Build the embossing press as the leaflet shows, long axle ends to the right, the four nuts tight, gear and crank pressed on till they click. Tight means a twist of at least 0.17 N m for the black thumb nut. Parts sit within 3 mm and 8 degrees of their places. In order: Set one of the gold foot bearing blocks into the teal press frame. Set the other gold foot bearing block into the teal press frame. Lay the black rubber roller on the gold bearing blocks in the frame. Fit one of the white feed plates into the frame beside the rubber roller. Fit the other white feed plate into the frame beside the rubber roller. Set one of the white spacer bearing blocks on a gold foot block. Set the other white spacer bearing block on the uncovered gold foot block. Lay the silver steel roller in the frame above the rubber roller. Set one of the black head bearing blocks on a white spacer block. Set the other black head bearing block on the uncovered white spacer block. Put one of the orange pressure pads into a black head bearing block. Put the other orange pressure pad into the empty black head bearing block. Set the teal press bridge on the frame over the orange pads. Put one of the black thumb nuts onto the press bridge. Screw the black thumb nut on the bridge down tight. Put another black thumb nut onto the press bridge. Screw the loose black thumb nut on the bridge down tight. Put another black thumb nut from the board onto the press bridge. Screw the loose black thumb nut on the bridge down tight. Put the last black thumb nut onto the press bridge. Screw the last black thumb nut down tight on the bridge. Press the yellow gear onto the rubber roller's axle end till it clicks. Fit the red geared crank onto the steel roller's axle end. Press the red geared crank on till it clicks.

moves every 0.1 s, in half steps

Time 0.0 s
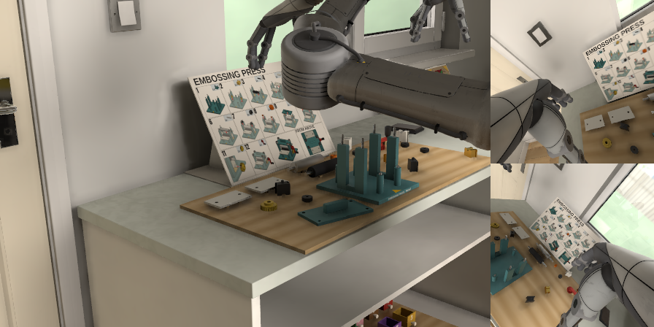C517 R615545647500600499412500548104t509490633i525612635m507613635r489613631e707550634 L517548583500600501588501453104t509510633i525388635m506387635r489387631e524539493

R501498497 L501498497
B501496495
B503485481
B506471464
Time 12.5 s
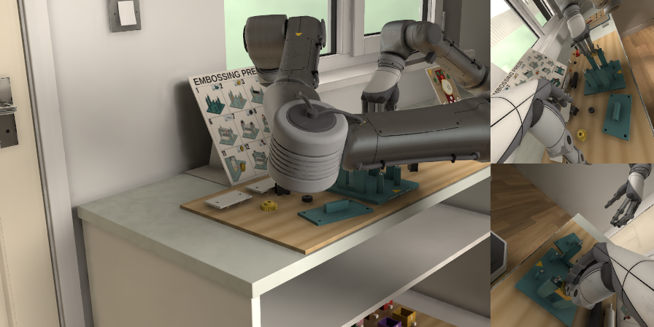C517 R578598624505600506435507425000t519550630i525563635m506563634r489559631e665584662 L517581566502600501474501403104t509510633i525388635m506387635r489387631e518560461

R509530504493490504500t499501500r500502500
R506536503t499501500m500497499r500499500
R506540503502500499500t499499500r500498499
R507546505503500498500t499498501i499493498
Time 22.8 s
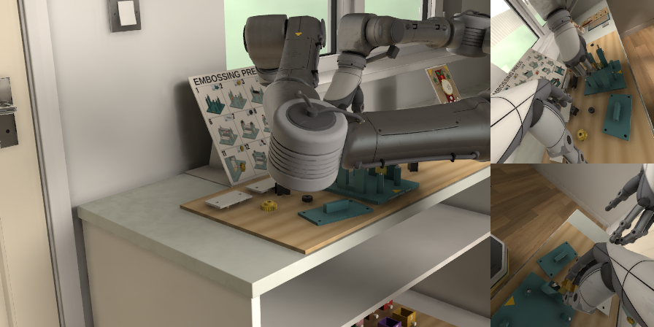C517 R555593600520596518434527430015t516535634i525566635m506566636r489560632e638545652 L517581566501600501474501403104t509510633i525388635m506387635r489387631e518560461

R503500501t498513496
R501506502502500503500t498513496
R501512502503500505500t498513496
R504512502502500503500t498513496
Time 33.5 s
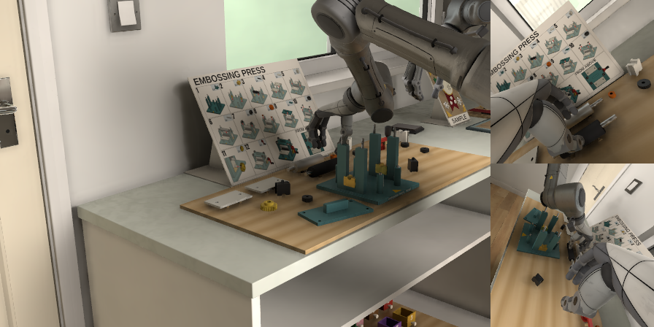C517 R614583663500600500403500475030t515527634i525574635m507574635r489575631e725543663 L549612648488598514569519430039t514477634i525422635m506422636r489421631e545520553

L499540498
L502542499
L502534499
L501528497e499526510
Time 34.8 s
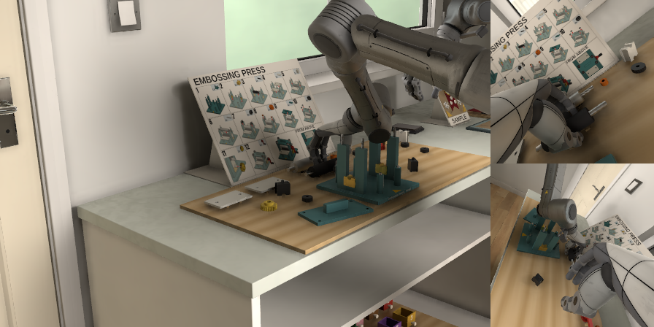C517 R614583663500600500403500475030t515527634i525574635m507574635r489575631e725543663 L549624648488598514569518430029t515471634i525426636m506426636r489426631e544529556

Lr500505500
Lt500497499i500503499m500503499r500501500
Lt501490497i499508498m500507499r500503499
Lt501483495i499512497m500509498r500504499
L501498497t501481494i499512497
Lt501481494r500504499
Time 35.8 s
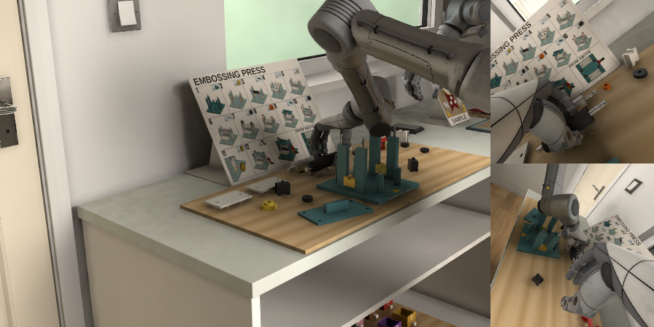C517 R614583663500600500403500475030t515527634i525574635m507574635r489575631e725543663 L549618648488598514569518430025t515469634i525428635m507428636r489428632e544527555

L505418485t501481494r500504499e508442479
L512406477t501481494e511432471
L516402468t501481494e511428463
L523400461t501481494e513426460
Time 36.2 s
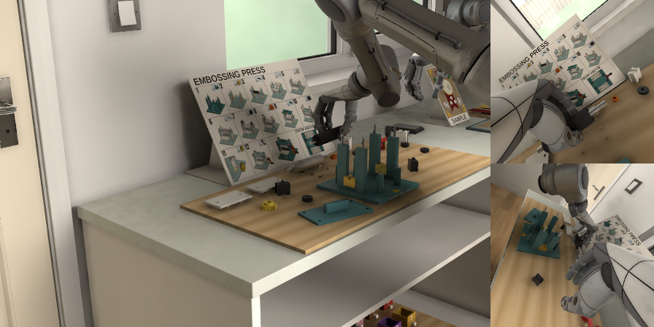C517 R614583663500600500403500475030t515527634i525574635m507574635r489575631e725543663 L552601644488598514569519430025t515469634i525428635m507428636r489428632e545512548

L531404454t501481494e517428458
L540418442t501481494e517432453
L547436431t501481494e514442452
L555464419t501481494e509456460
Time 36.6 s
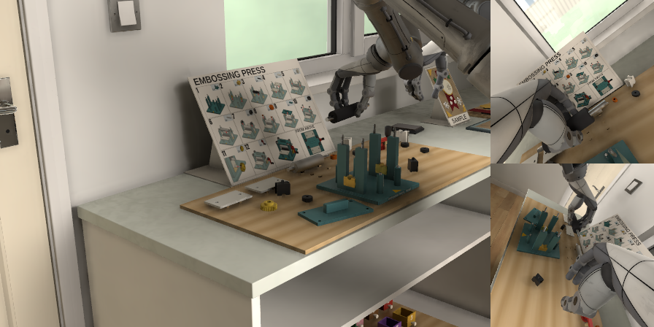C517 R614583663500600500403500475030t515527634i525574635m507574635r489575631e725543663 L561583629488598515569519430025t515469634i525428635m507428636r489428632e548497537

L557492416t501481494e506472471
L548522428t501481494e499494491
L534542448t501481494e493512508
L517546469t501481494e492522518
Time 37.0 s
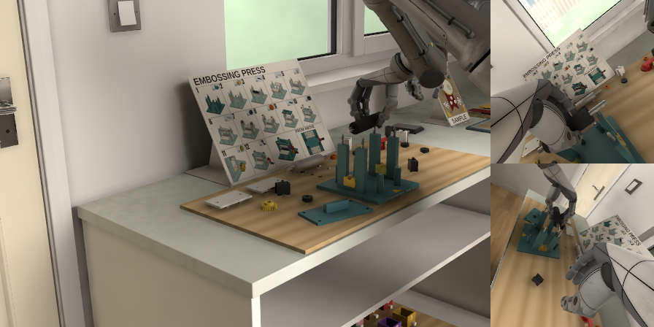C517 R614583663500600500403500475030t515527634i525574635m507574635r489575631e725543663 L571589616488598515569519430025t515469634i525428635m507428636r489428632e548495534

L508536486t501481494e492522518
L503520494t501481494e495514512
Lt501481494e499504505
Lt501481494r500504499
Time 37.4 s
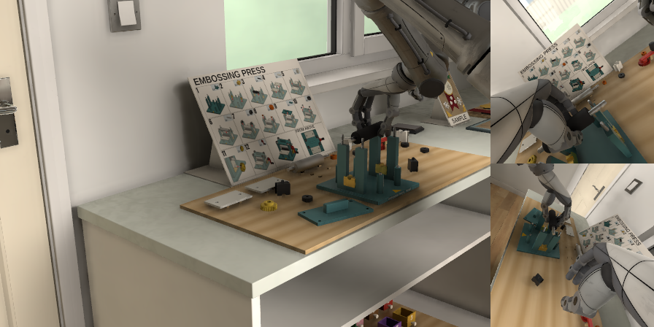C517 R614583663500600500403500475030t515527634i525574635m507574635r489575631e725543663 L571593615488598514569519430025t515469634i525428635m507428636r489428632e547497536

Lt501481494
L500502496t501481494
L500522496498500504500t501481494
L500544496494500506500t501481494
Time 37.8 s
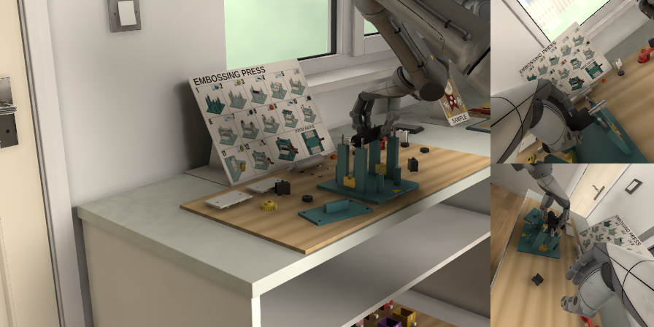C517 R614583663500600500403500475030t515527634i525574635m507574635r489575631e725543663 L571596615486598512569519430025t515469634i525428635m507428636r489429632e547499537

L502560499492500507500t501481494e509534548
L503564501492502510500t501481494e515536554
L503554501493502508500t501481494e513534546
L500536500496500505500t501481494
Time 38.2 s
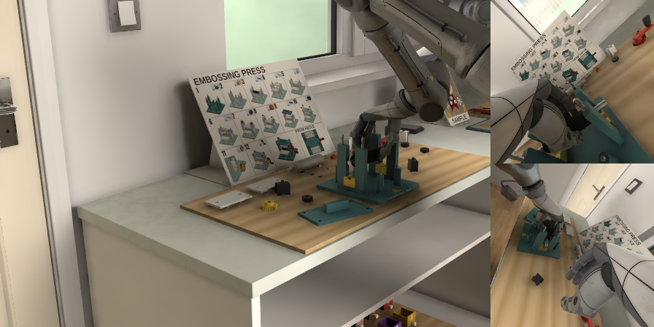C517 R614583663500600500403500475030t515527634i525574635m507574635r489575631e725543663 L571609616481598507567518428025t515469634i525429635m507428636r489429632e549506547

L501526497498500504500t501481494
L501516497t501481494
L502510499t501481494
L503506501502500499500t501481494
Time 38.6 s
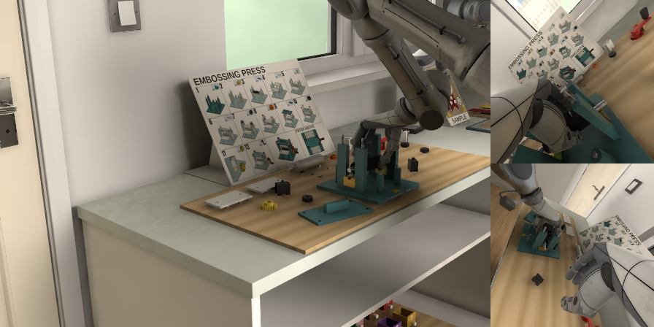C517 R614583663500600500403500475030t515527634i525574635m507574635r489575631e725543663 L571613616480598506567519428025t515469634i525429635m507428636r489429632e550509551

L501504497504500495500t501481494
L497504495508500490500t501481494
L497506495508500493500t501481494
L497508495t501481494
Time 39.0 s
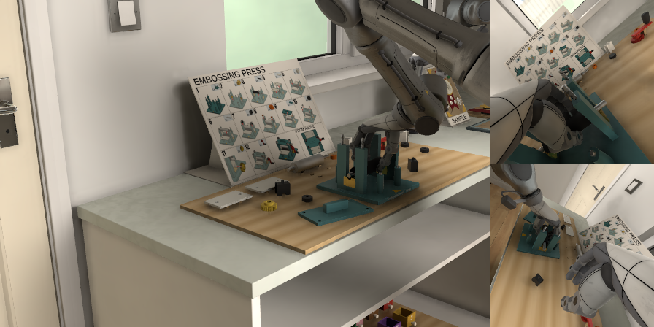C517 R614583663500600500403500475030t515527634i525574635m507574635r489575631e725543663 L571615615484598511568519429025t515469634i525429635m507428636r489429632e546513549

L498508497502500499500t501481494r500504498
L498506497t501481494
L498502497t501481494
Lt501480494r500503499
L501498497t501480494
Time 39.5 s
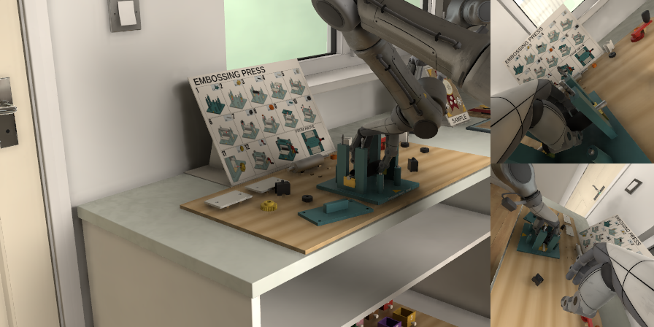C517 R614583663500600500403500475030t515527634i525574635m507574635r489575631e725543663 L571616615484598511568519429025t515469634i525429635m507428635r489429631e545514549

Lt501480494
L501500497t500485496i499507498m500504499r500502499
Lt500495499i500503500m500501500r500501500
Lt500501500i500499500m500499500r500499500
hold
Lt500501500i500499500m500499500r500499500
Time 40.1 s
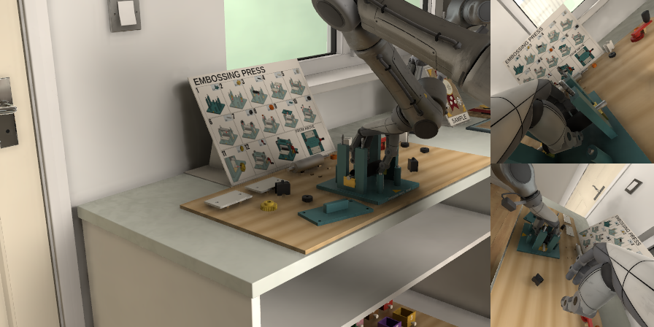C517 R614583663500600500403500475030t515527634i525574635m507574635r489575631e725543663 L571616615484598511568519429028t515471634i525427635m507427636r488428631e545514549

Lt500501500i500499500m500499500r500499500
Lt500503500i500497500m500497500r500497500
Lt499506500i500494500m500494500r500494500
Lm500495500
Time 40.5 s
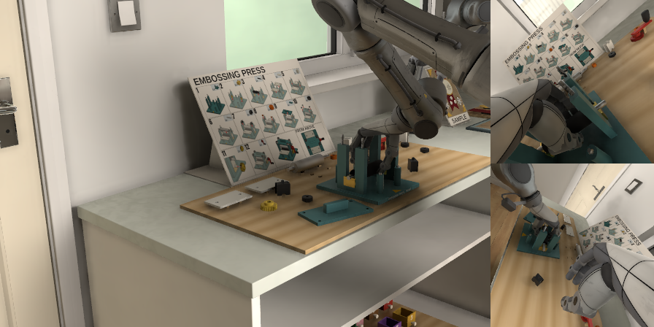C517 R614583663500600500403500475030t515527634i525574635m507574635r489575631e725543663 L571617615484598511568519429032t515473634i525425635m507425636r488425631e545515549

Li500498500
hold
hold
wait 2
L499494498
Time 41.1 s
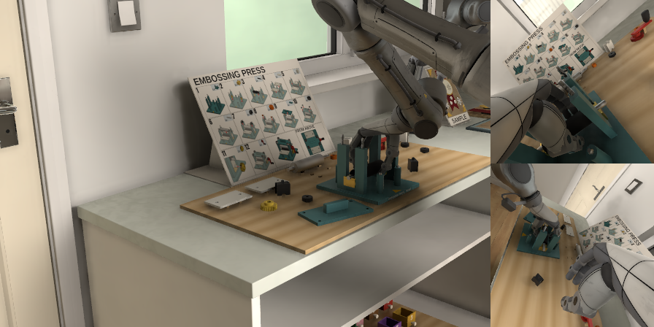C517 R614583663500600500403500475030t515527634i525574635m507574635r489575631e725543663 L571617615484598511568519429040t514477634i525422635m507421636r488421631e545515549

L499480498
L499462498e508470486
L501442497e512452477
L501422497e514440464
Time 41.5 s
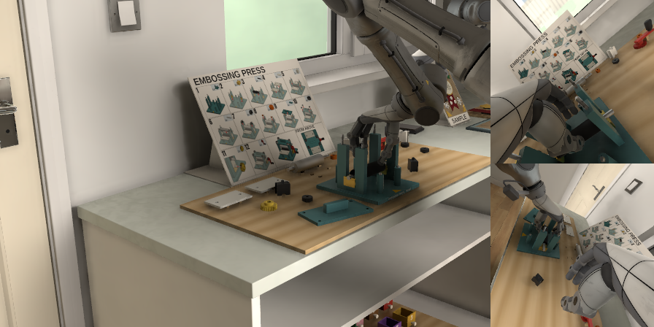C517 R614583663500600500403500475030t515527634i525574635m507574635r489575631e725543663 L571607615485598511568519429040t514477634i525422635m507421636r488421631e546508546

L498404497e515432454
L490400494t500501500i500499500r500499500e513434444
L460426484499500498500t499505500i500495500m500496499r500495500e490458432
L425458474497500495500t499508500i500492500m500492499r500492500e465486423
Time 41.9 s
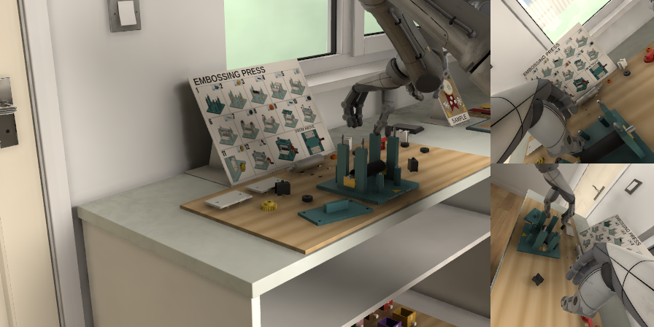C517 R614583663500600500403500475030t515527634i525574635m507574635r489575631e725543663 L565589614485598511568518429045t514480634i525419635m507419635r488418631e547495533

L401480470497500495500t498510500i500489500m500490500r500489500e452504422
L396492468497500495500t498511500i500489500m500489500r500489500e454514425
L398496469e461518430
L402496471498498497500e467518436
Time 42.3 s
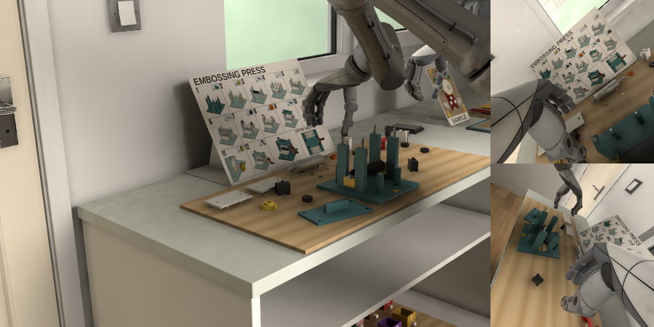C517 R614583663500600500403500475030t515527634i525574635m507574635r489575631e725543663 L545588608489599509569514429067t512491634i525407635m507407635r488407631e538497515

L403498473497498495500e468522442
L402502474497500495500e459538443
L400506475498500497500
L402512474498498497500
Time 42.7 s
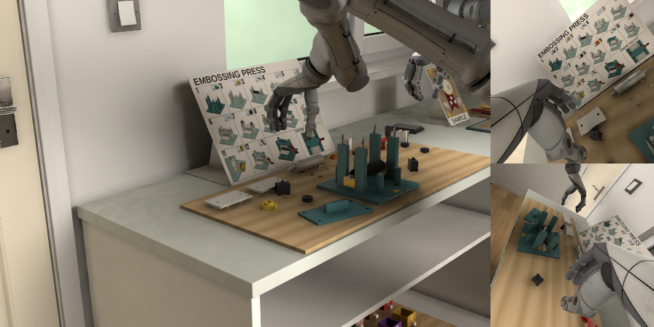C517 R614583663500600500403500475030t515527634i525574635m507574635r489575631e725543663 L521589602493600506570509429070t512492634i525406635m507406635r488406631e530503503

L405520472498498497500e469546463
L408528470498500497500
L409542472500500496500
L413552479500500496500
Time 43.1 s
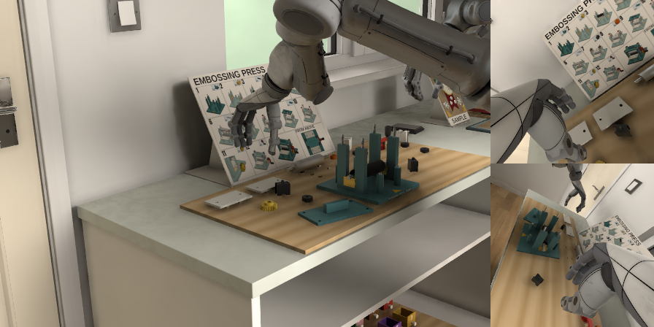C517 R614583662500600500403500475030t515527634i525574635m507574635r489575631e725543663 L500597597497600504570505429070t512492634i525406635m507406635r488406631e525512495

L422566481498498497500
L430578483499498498500
L441574486499500498500e482548517
L455562487e485546514
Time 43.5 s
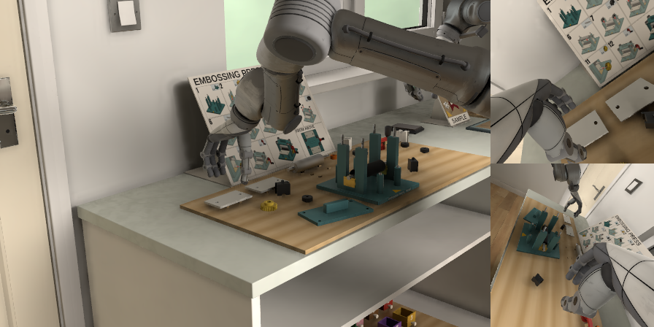C517 R614583663500600500403500475030t515527634i525574635m507574635r489575631e725543663 L486613594500600502570501429070t512492634i525406635m507406635r488406631e520522497

L471544489500500500500e485546502
L482528490e488536500
L492514493e495516503
Le498508504
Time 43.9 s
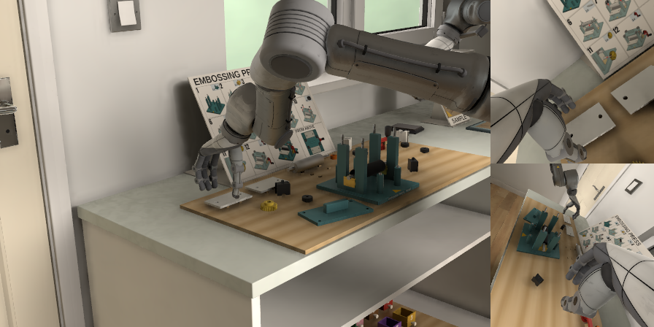C517 R614583662500600500403500475030t515527634i525574635m507574635r489575631e725543663 L482619592500600502570501429070t512492634i525406635m507406635r488406631e518528496

hold
hold
hold
hold
L511508510
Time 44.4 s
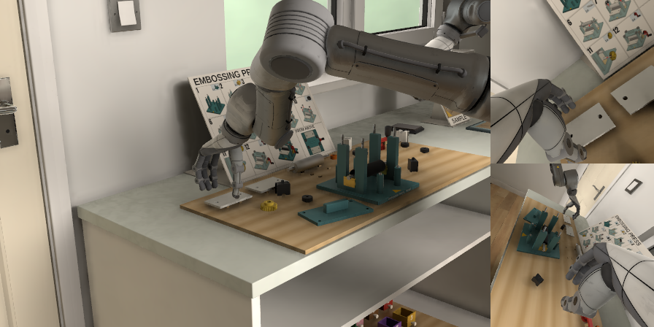C517 R614583662500600500403500475030t515527634i525574635m507574635r489575631e725543663 L482619592500600502570502429070t512492634i525406635m507406635r488406631e518529496

L519520517500498500500
L516528512
L511526503
L505516497
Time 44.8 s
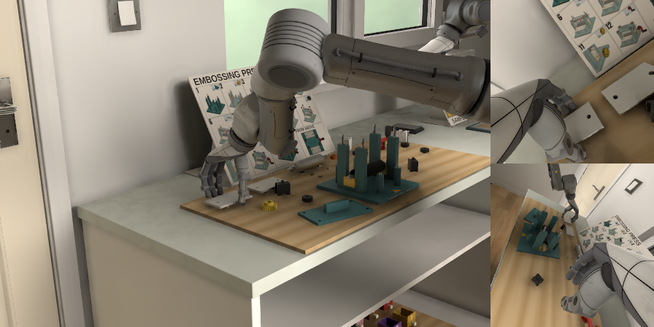C517 R614583663501600500403500475030t515527634i525574635m507574635r489575631e725543663 L485624595500600502571501429070t512492634i525406635m507406635r488406631e517533499

hold
hold
Lt500498500i500502500m500502500r500502500
Lt501495500i500505500m500505500r500505500
Lr500505500
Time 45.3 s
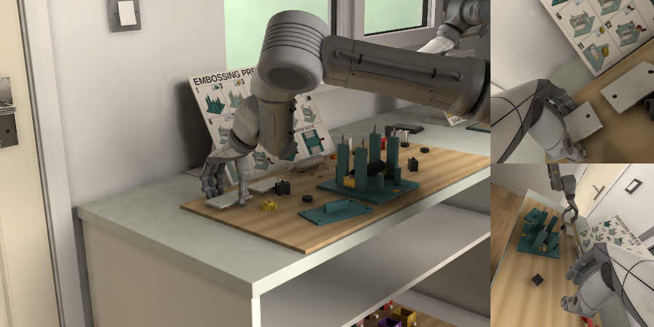C517 R614583663500600500403500475030t515527634i525574635m507574635r489575631e725543663 L485625595500600502571501429064t512489634i525410635m507409635r488409631e517533499

Lt501496500i500505500m500505500r500505500
Lt501496500i500505500m500505500r500505500
Lt501496500i500505500m500505500r500505500
Lt501496500i500505500m500505500r500505500
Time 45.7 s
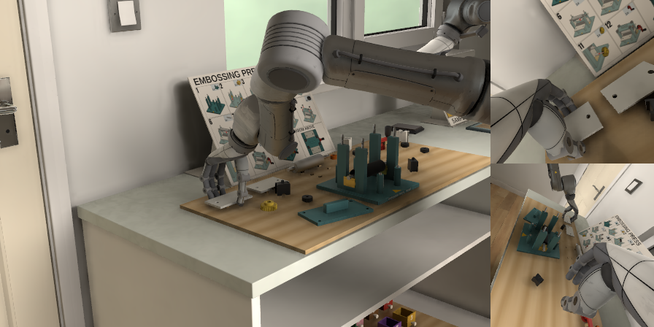C517 R614583663500600500403500475030t515527634i525574635m507574635r489575631e725543663 L485625595500600502571501429054t513485634i525415635m507415635r488415631e517533499

Lt500501500i500505500m500505500r500505500
Lt500497500i500501500m499500500r500505500
Lt501490499i499503500m499500500r500501500
Lt501483498i499504499m500501499
